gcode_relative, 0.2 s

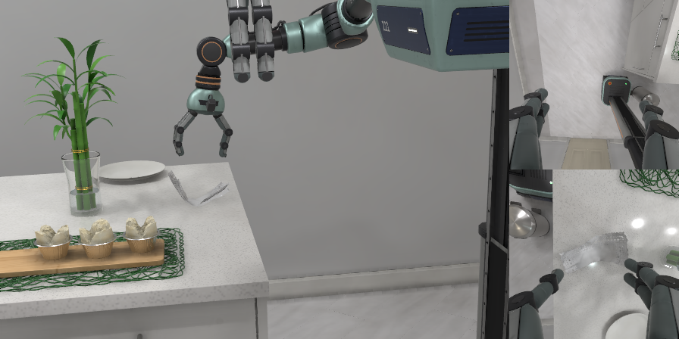R 435 -548 1044, 15 5 -99, 97 16 16, 87, tips 0 -53 146, 12 51 147, -12 51 147. L 411 361 1343, 0 0 -100, 0 -100 0, 126, tips 0 75 145, 12 -74 147, -12 -74 147. Camera 485 1097 1415, -10 -96 -25, -99 12 -4

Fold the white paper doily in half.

T1 G91 G1 X7.7 Y5.9 Z1.6 A-0.3 B-2.5 C6.9 S106.1
T1 M100 (thumb) 0.0 -6.1 0.1
T1 M100 (index) 0.0 4.9 0.9
T1 M100 (middle) 0.0 4.9 0.9
T2 G91 G1 X0.4 Y0.1 Z-0.2
